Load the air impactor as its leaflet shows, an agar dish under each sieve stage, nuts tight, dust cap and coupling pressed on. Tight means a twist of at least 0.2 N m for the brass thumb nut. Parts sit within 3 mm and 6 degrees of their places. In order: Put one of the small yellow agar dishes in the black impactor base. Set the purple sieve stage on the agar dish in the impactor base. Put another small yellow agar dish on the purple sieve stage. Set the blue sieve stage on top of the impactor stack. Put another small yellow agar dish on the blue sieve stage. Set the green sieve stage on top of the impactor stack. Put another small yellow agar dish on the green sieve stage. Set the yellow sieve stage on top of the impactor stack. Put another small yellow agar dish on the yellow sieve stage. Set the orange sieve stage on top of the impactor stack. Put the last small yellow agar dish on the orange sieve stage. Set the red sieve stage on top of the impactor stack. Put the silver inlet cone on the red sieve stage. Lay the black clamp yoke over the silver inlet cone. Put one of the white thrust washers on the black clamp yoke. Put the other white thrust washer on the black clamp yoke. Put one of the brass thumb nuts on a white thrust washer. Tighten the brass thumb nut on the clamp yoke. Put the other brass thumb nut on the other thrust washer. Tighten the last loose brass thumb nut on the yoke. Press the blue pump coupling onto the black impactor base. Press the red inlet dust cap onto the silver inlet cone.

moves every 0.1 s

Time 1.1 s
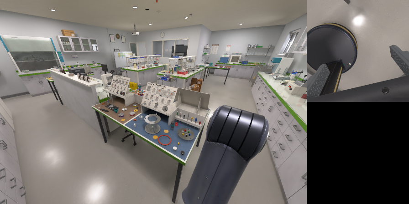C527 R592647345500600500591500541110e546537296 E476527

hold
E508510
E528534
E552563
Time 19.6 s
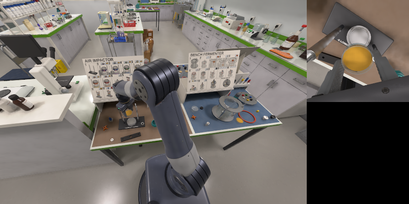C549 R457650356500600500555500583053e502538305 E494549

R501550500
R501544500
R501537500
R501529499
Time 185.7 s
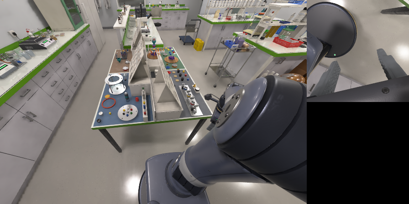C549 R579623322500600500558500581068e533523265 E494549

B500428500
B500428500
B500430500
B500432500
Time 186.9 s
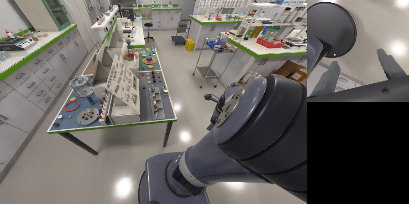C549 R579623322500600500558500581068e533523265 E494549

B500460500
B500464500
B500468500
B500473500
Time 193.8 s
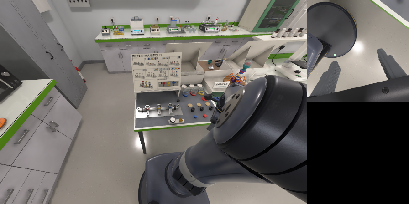C549 R579623322500600500558500581068e533523265 E494549

B509428499
B509427499
B509426500
B509428500
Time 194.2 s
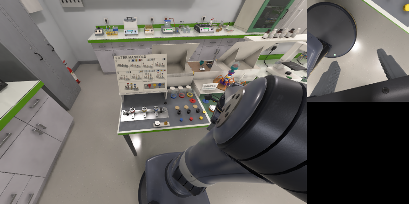C549 R579623322500600500558500581068e533523265 E494549

B509429500
B509428500
B508429499
B508433499
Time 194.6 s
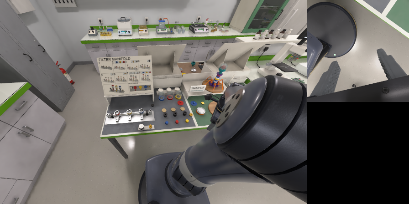C549 R579623322500600500558500581068e533523264 E494549

B508436500
B508438500
B507441500
B507445500
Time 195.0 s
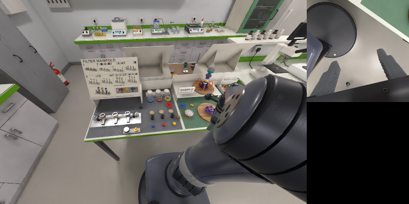C549 R579623322500600500558500581068e533523264 E494549

B506449500
B505455500
B505459500
B505463499
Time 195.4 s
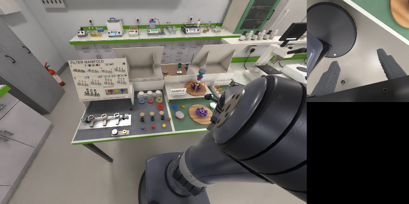C549 R579623322500600500558500581068e533523265 E494549

B504469499
B503476500
B502480500
B502486500
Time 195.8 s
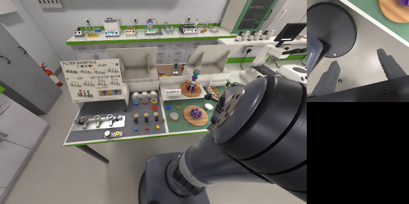C549 R579623322500600500558500581068e533523264 E494549

B501492500
hold
hold
hold
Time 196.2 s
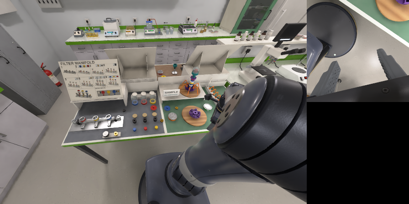C549 R579623322500600500558500581068e533523265 E494549

hold
R506505510500498500500
R513510521500496500500
R519515532500495500500
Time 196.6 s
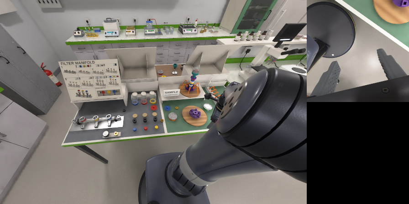C549 R582625326500600500556500583068e537523270 E494549

R523517538500493500500
R525520541500492500500
R525521541501492500518
R525521541501493500500
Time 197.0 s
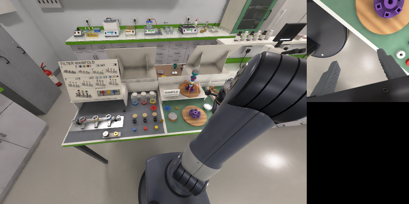C549 R592634343499600500546501589069e551527288 E494549

R526520541500493500500
R526521541500492499500
R525521540501492499500
R525521541501493500500
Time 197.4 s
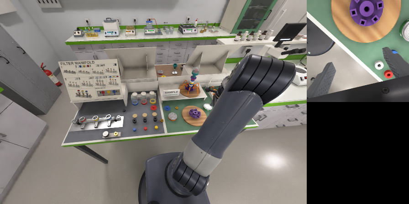C549 R603643361500600499536501593086e563536305 E494549

R525520542501493500500
R524520541501492499500
R524520540501492499500
R524521540501492500500
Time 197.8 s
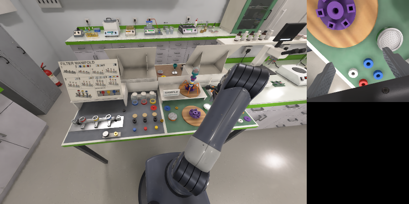C549 R614652379500600499525501597086e572550320 E494549

R524522539501492500500
R521527534501492500500
R517531528501492499500
R510528517501494499500
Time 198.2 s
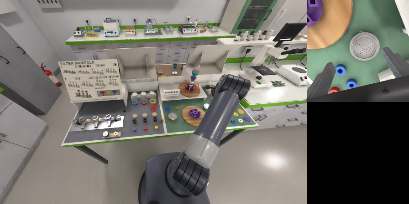C549 R623665394499600500513500599086e580569331 E494549

R504520506500497500500
R501510501
hold
R500499499501500499500
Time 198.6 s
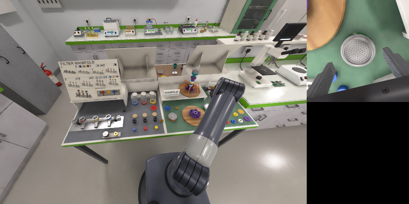C549 R624671396499600499510501600086e581574334 E494549

hold
hold
hold
hold
R499498498
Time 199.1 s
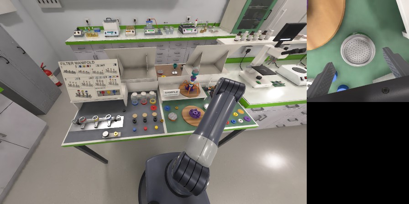C549 R624671396500600500510500600086e581573334 E494549

hold
R499498498
hold
hold
hold
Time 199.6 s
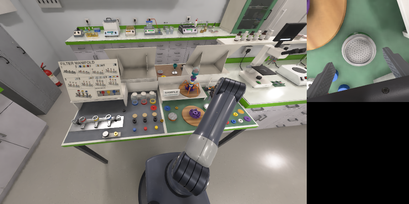C549 R624670395500600500510500600086e581573333 E494549

R499509500
R499518501500499500500
R499521501
R499519500
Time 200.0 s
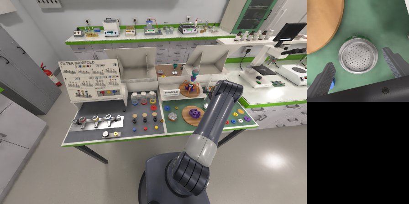C549 R624678396500600500509500600086e582577335 E494549

R499518499
R500516499
R500509500
hold
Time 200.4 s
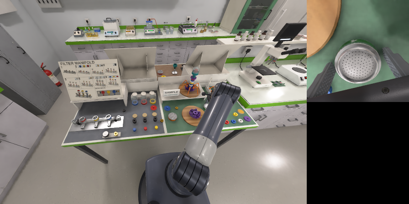C549 R624683396500600500509500600086e583581336 E494549

hold
R500499499500500500478
hold
hold
hold
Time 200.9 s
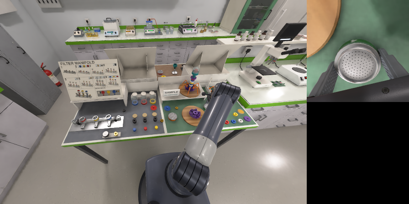C549 R624683396500600500509500600072e583581336 E494549

hold
hold
R499497499
R499486499
R499474500
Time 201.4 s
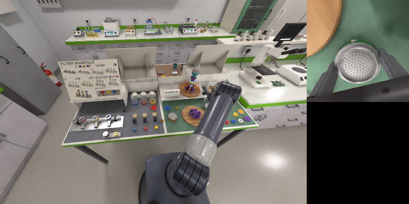C549 R624680396500600500509500600071e582579336 E494549

R498471500
R499475500
R499486499
hold
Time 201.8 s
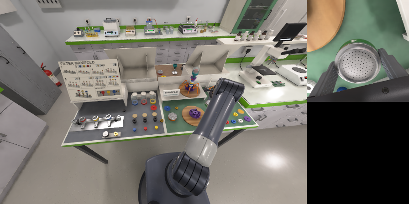C549 R623672396500600500509500600071e581574334 E494549

hold
R500498499
R500496499
R499485498501501500500
R497472495
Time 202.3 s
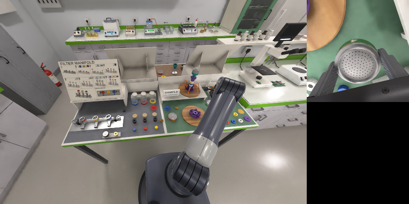C549 R623668396500600500510500600071e581573333 E494549

R492462485500502500500
R486459475500502500500
R481464465500502500500
R477472458499503500500
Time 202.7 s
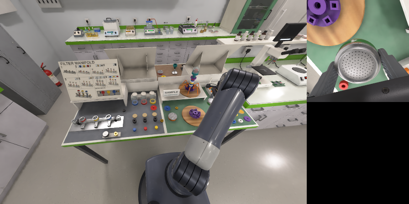C549 R617653384500600500513500599071e575556324 E494549

R475476455499503500500
R474478455500502500500
R473479454500502500500
R473479454499502500500
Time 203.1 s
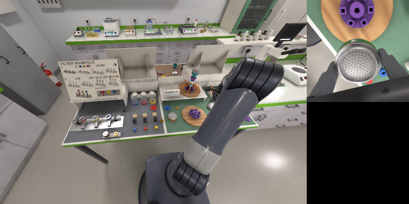C549 R605644365500600501517499599071e565540309 E494549

R473479455499502501500
R474480456500502501500
R474480456500502500500
R475481457499502500500
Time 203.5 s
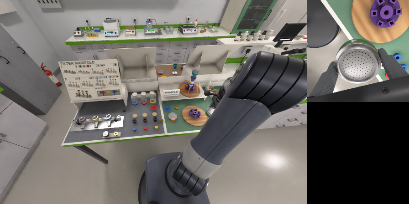C549 R594635346500600501520499598071e554529292 E494549

R474481457499503501500
R473481457
R475481459500502500500
R478483462500502500500
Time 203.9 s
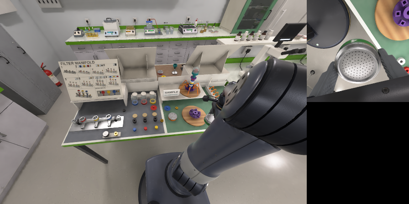C549 R583627328500600501523499597071e541523274 E494549

R483486470499502500500
R489490480
R495494490
R498497497
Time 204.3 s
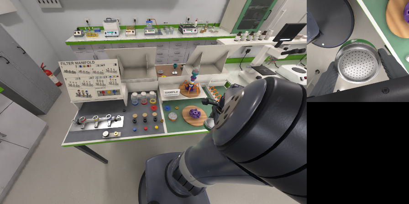C549 R579624320500600500524500597071e533523264 E494549

hold
hold
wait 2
R501500501
hold
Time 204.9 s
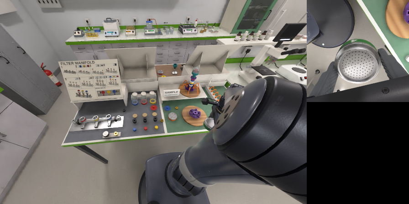C549 R579624321500600500524500597071e533523264 E494549

R501500501
hold
hold
hold
B500501500
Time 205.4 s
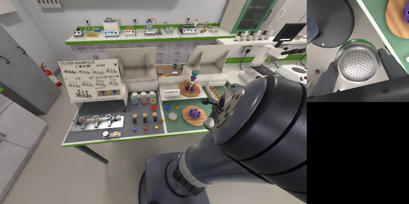C549 R579624321500600500524500597071e533523264 E494549

B499505500
B499511500
B498517500
B497524500
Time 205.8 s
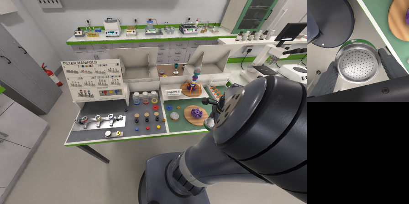C549 R579624321500600500524500597071e534523265 E494549

B496529500
B496534500
B495539500
B495544501
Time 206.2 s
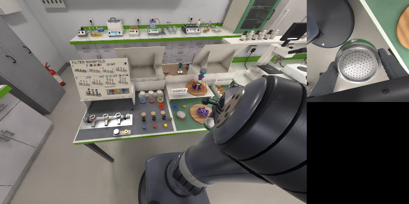C549 R579624321500600500524500597071e535523265 E494549

B494549501
B493554500
B493558500
B493561500
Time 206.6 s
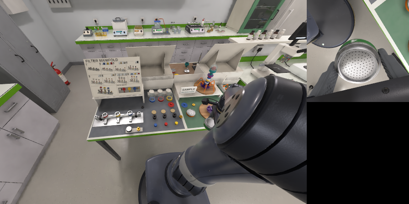C549 R579624321500600500524500597071e536523265 E494549

B492564500
B492566500
B492568501
B491571501
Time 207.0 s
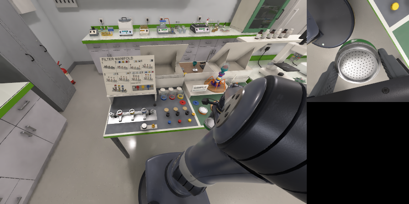C549 R579624321500600500524500597071e537523265 E494549

B491572500
B491574500
B491573501
B491573501
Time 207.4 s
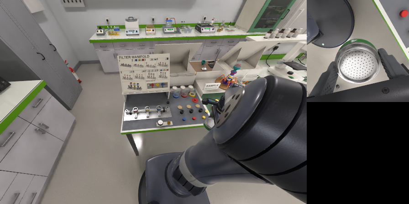C549 R579624321500600500524500597071e533523264 E494549

B491573500
B491571500
B491569500
B492568500
